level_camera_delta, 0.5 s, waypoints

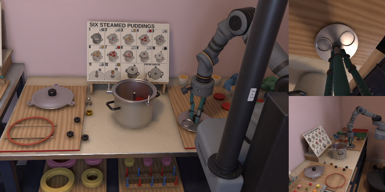R 293 818 1129, 0 100 0, 91 0 -42, 28. Base. Camera 864, 4 54 84, 100 -7 0

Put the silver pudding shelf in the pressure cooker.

R500486500500500500494 B500500500
